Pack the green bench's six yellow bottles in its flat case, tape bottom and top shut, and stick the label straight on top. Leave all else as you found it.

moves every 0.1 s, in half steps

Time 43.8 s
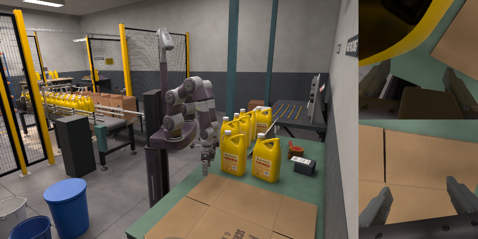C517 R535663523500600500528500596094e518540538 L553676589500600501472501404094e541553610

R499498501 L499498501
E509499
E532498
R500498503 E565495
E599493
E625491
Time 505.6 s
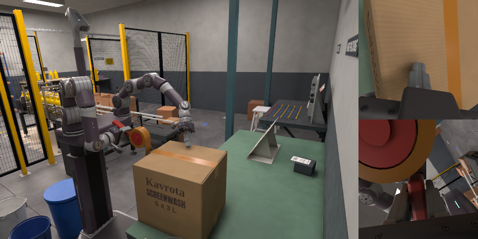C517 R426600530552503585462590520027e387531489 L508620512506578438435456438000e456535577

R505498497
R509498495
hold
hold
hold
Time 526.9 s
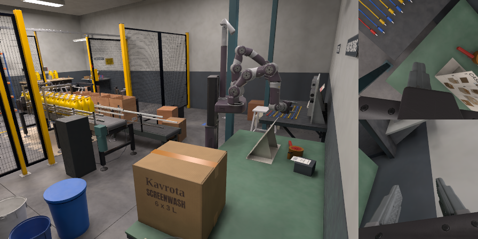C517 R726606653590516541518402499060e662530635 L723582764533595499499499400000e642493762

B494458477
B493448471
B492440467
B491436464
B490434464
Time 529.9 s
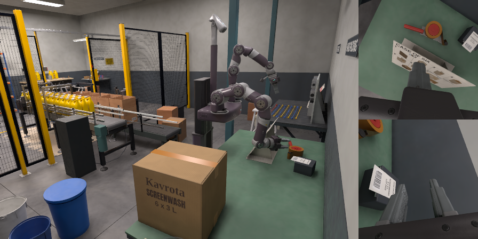C517 R684654586597514520516401493040e629578573 L698581679532594492475500403000e621493699

R509590529497502504500
R505556520
R500520509
hold
hold
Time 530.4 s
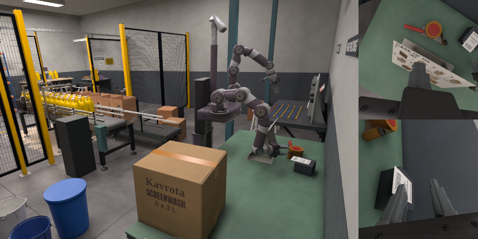C517 R685667590597516519517402494040e630589578 L698581679532594492475500403000e621493699

R505530504500502500500
R511560508500504500500
R515572510500506500500
R519566510
R524546510
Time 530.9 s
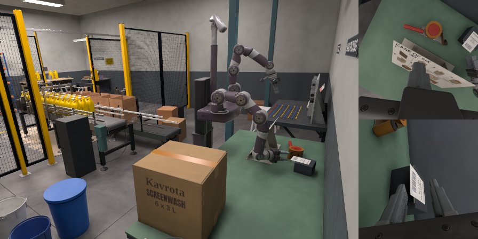C517 R689680592598515516516402493040e630603584 L699581679532594492475500403000e621493699

R527522508498502501500
R530508504
R531504506
R532500505
R528500505
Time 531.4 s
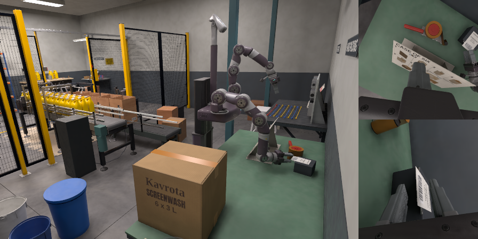C517 R697684593598515516517402494040e631607589 L698581679532594492475500403000e621493699

R515498503
hold
R498498501
hold
R500498500500500500460
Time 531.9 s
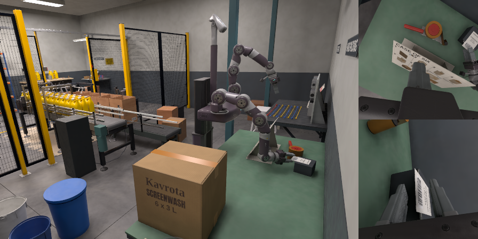C517 R700684594598516515517402494040e632607590 L698581679532594492475500403000e621493699

hold
R498498501
hold
hold
hold
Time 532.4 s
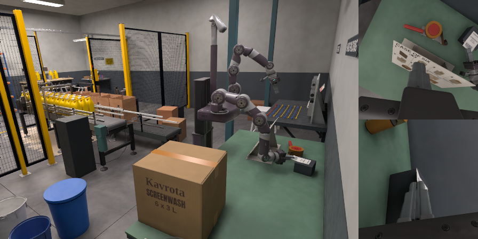C517 R700683594598515515516401493000e632607590 L698581679532594492475500403000e621493699

hold
hold
R492490507 L483514461502514503500
R485476511 L468532422503528510500
R480468513 L456540405504536511500
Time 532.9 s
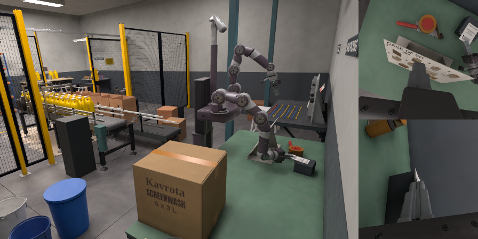C517 R698680595598516515517402493000e633604590 L695586669527596490463501407000e623494697

R482462508500500500500 L455538411504534511500
R476450495 L467524445502522508500
R468438479 L484508479
R461430467
R460426461
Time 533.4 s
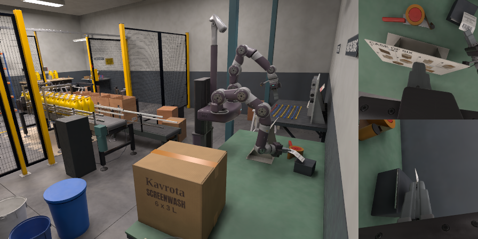C517 R690666591598516515517402493000e634590584 L690590659521597489451500413000e627494694

R463422459503498498500
R470418467507494501500
R483406486517486506500
R498394505526480510500
R507388517531478515500
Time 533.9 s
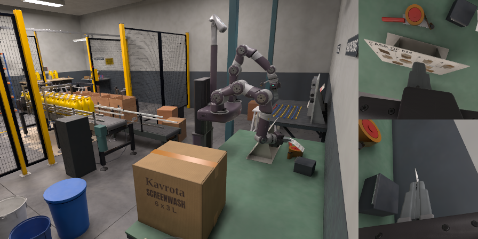C517 R686643586595519527524405481000e628566573 L689590659521597489451500413000e627494694

R506388519529478518500
R505388518523482521500
R504388516518484524500 L498498501
R506390515515488526500
R505392513510492526500
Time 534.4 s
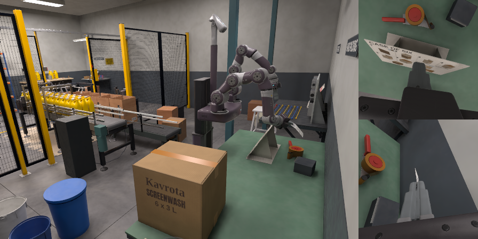C517 R688615590585532542547417469000e622534578 L690590659521597489451500413000e627494694

R505392513507498528500
R506398510503500526500
R504432507500502516500
hold
hold
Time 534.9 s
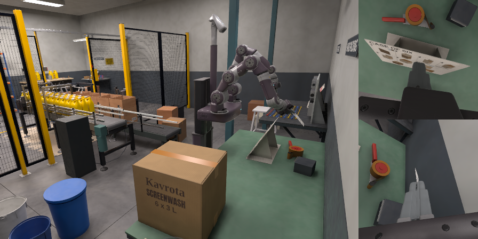C517 R689598592579543543558426467000e612515588 L689590659521597489451500413000e627494694

hold
hold
hold
R497492502 L497494502
R497480502e503482496 L498480501e500482500
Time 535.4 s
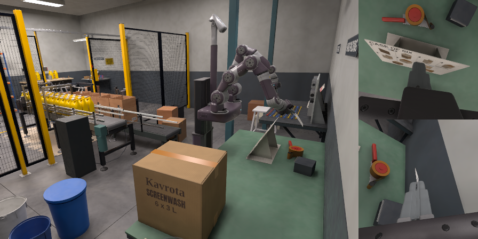C517 R689597592579543543558425467000e612514588 L689589659521597489451500413000e627494694

R498462501e504464495 L498462501e502464499
R498450501e503454498 L498450501e500452500
R498448501e498452501 L498448501e498452501
R498452501e500456500 L498452501e500454500
R498462501e505462497 L497464502e503458498
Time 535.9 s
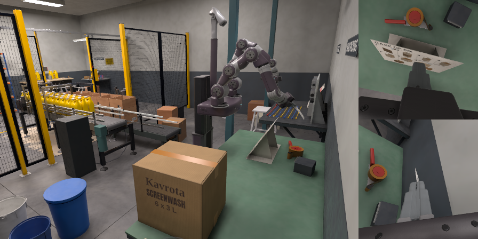C517 R689585592579543543558425467000e612503588 L690577659521597488451500413000e626483694

R498480501 L497480502e503474498
hold
hold
L498498501
hold
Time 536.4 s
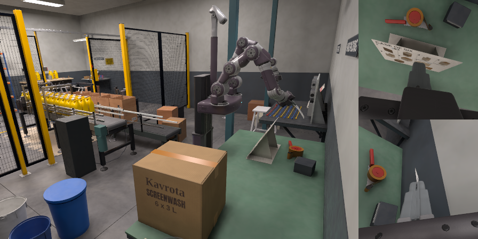C517 R689584592579543543558425467000e613500588 L690576659521597489451500413000e627480694

hold
B499498500
B497495500
B494490500
B492486500
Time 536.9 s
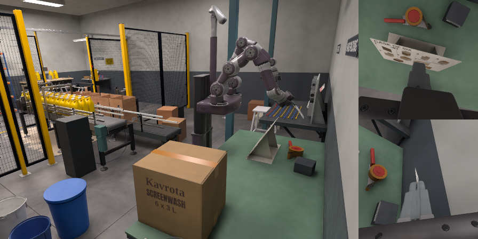C517 R687584591579543543558426468000e611500586 L687576658521597488451500413000e625480693

B489481500
B487476500
B484472500
B482468500
B480464500
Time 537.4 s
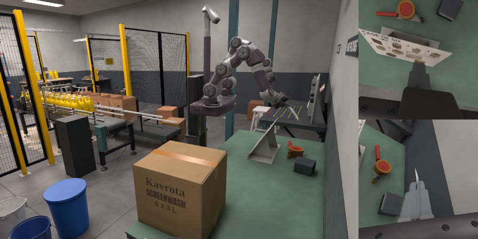C517 R673584582579543543558425467000e598500579 L673576650521597488451500413000e612480685

B477460500
B475457500
B473453500
B472450500
B470447500
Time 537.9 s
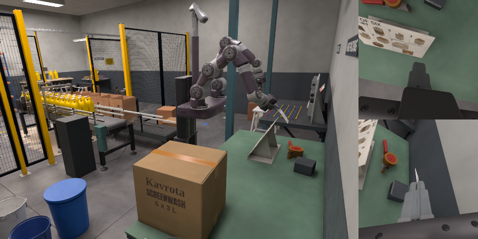C517 R649584568579543543558425467000e575500565 L649576635521597488451500413000e589480671

B468444499
B467442499
B466440500
B465438500
B463435500
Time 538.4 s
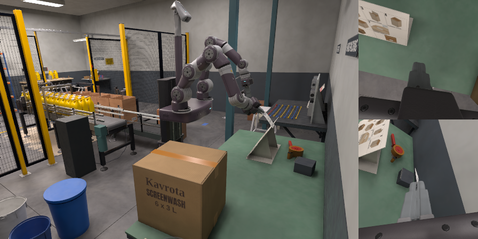C517 R618584549579543543558425467000e545500547 L618576616521597488451500413000e559480653

B462434500
B462434500
B462433500
B462433500
B462433500
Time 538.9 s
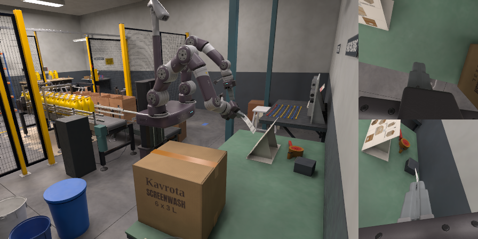C517 R583584528579543543558425467000e510500526 L584576595521597489451500413000e525480632

B462433500
B462433500
B463434499
B463435499
B464437500
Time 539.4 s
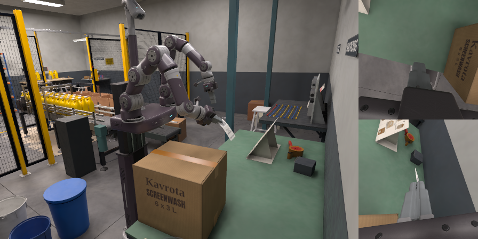C517 R549584507580543543558425467000e476500505 L549576575521597489451500413000e490480611

R499498503 B465439500
B467441500
B468444500
B469446500
B471449500
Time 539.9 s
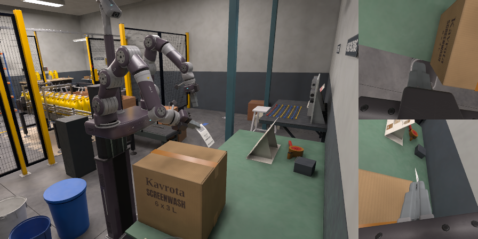C517 R519584490580543543558425467000e446500487 L520576557521597489451500413000e460480593

B473452500
B475456500
B477459500
B479463500
B481467500
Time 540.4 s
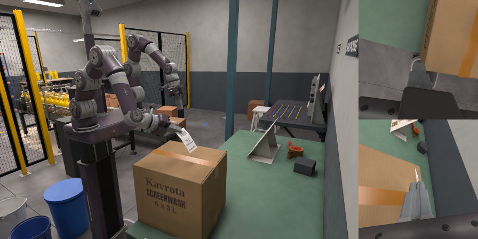C517 R497584477580543543558425467000e423500474 L498576544521597489451500413000e438480580

B483471500
B486475500
B488480500
B491484500
B494488500
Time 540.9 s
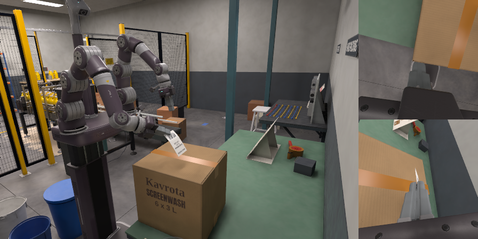C517 R486584470580543543558425467000e411500467 L487576537521597489451500413000e425480573

B496493500
hold
hold
hold
hold
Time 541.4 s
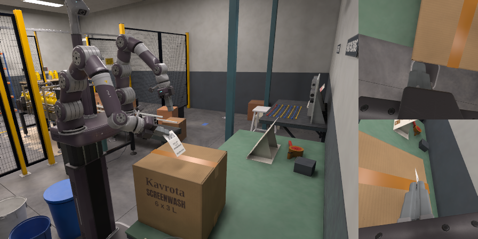C517 R485584470579543543558425467000e409500466 L486576537521597488451500413000e424480572

hold
hold
R499514498 L519506464500514500500
R504530495 L543516430500528500500
R508538491500502500500 L553522410502534499500
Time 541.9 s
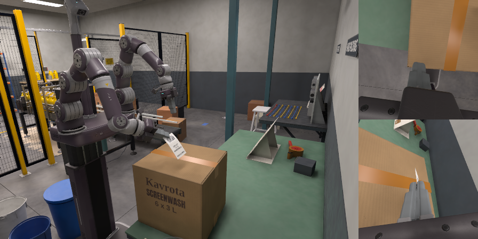C517 R486588469580543543558425467000e411502464 L491578528519597486441500420000e430482567

R508536491 L551522407500532500500
R502528495 L541520406500534500500
R497520499 L534518405499534498500
R497516502502502499500 L528518404499534498500
R498518501 L527518402497534499500
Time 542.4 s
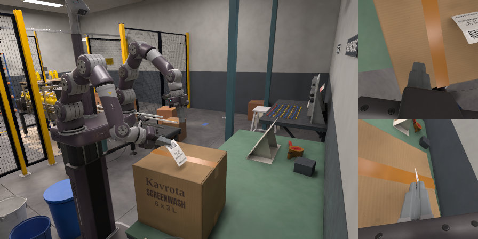C517 R487595468580543542557426466000e415508461 L502584503514598483420501441000e445491552

R500518500500500500500 L526518400497532499500
R502518499 L523518398496532497500
R500518500 L515520397496534497500
R498516501 L510516405496532500500
R497510502 L505510440497520499500
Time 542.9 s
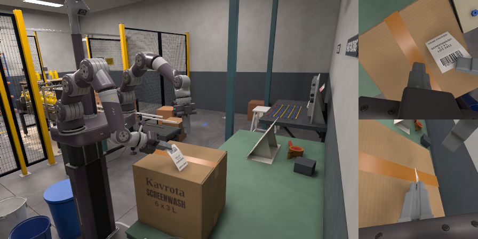C517 R487600467580543542557426466000e417512460 L507589477508597478406500465000e455505536

hold
hold
L497496504497500499500
hold
hold
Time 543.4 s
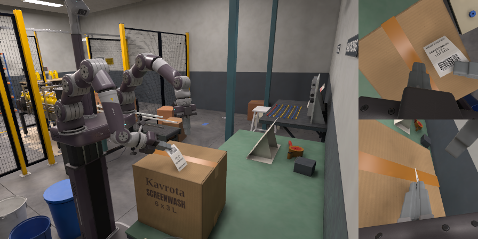C517 R487600468580543542557426466000e417512460 L507589476508597477406500467000e456507535

L501500502
R501498502 L501498502
hold
R499498503 L499498503
hold
hold
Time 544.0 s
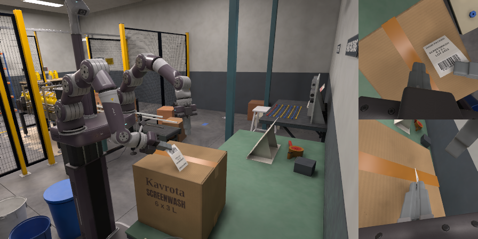C517 R488600468580543542558426466000e417512460 L508589476508597477406500467000e456507535

R493508504496498493500 L493508495
R490520506492496486500 L488518486
R486524508492498486500 L485524481500498500500
R484524509495498491500 L485526481
R484524512499500498500 L484526484
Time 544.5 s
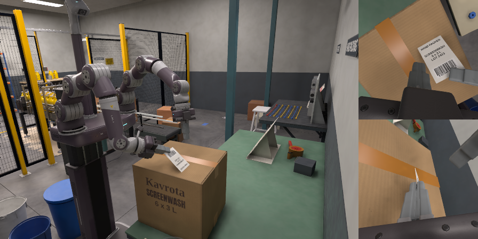C517 R485605469583538541552420471000e419517458 L505594472508597478406500466000e456510532

R482524513501500502500 L484524484
R482526513503500505500 L484522484
R483526510504500507500 L486524483500498500500
R484526509504500507500 L486524483
R484526509505500509500 L485526481
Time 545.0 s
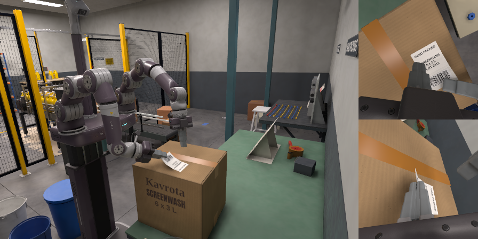C517 R481612471581540542555423469000e420522456 L502601467509597478406500465000e455514528

R491516508 L479540480
L476554477
L477554483
L486544492
L495536498497500499500
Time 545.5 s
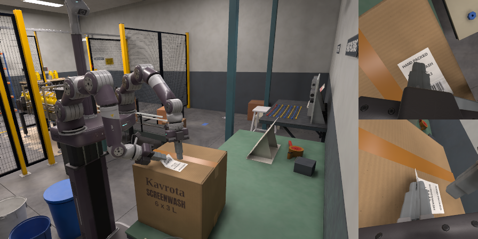C517 R480615471580542543557424468000e421523456 L497614462509597478406500465000e455521522

L497530502
L497516504
L497504504
hold
hold
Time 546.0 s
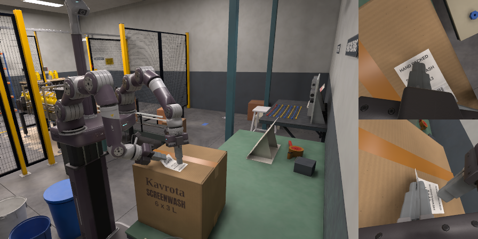C517 R480615471580542543557424468000e421523456 L497618462509597477406500465000e456523522

L499496503
hold
L497496504
L497494504
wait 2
L497498504
hold
L497500504
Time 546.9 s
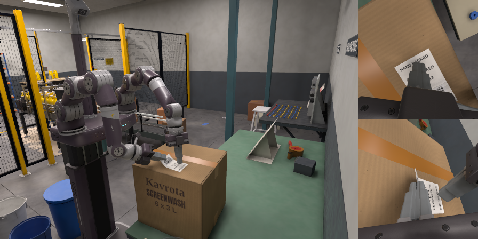C517 R480615471580542543557424468000e421523456 L497618462509597477406500465000e456523522

L497504504
L497508504
L499510503
L499510503
L497510504
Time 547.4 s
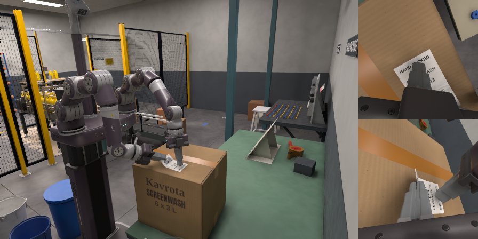C517 R480615471580542543557424468000e421523456 L497620462509597477406500465000e456524521

L497510504
L497510504
L499508503
R499498503 L499496503
R500498500500500500500 L499496503
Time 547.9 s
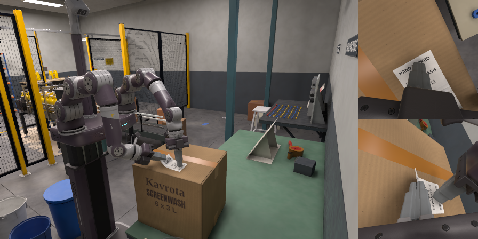C517 R480615472580542543557424468000e421523456 L497622463509597477406500465000e456526521

hold
hold
R499498503
hold
R499498503500500500516
L498500501
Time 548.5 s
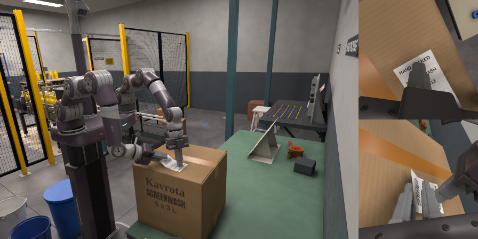C517 R481615471580542543557424467016e421523456 L497622462509597477406500465000e456525521

L497502504
L497500504
R496498505
R482498513
R466494521501500502500 L499502503
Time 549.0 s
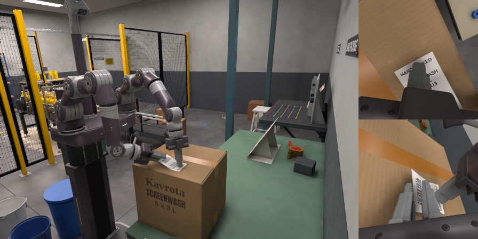C517 R479614472580542543557424467015e421523456 L497622462509597477406500465000e456525521

R450482530
R432468538
R429448540
R425438538 L499504503
R426438503 L504504500
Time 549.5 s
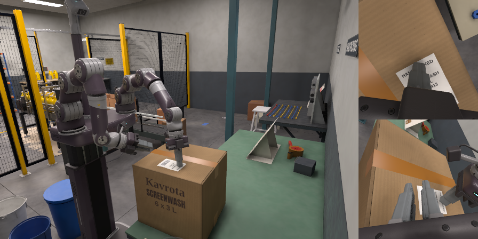C517 R461603481580542542557425467016e412512459 L497622462509597477406500465000e456526521

R427444461 L510504497
R428450437 L515504494
R428452433 L516504491
R428454433 L517504493
R433456439 L515504494
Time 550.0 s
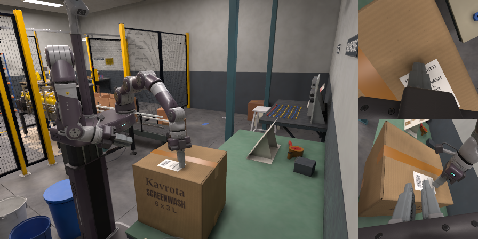C517 R442591464580542543557425467016e390500452 L500622461508597478406500465000e458529520

R458472462 L513504495
R484488488
L505504502
hold
hold
hold
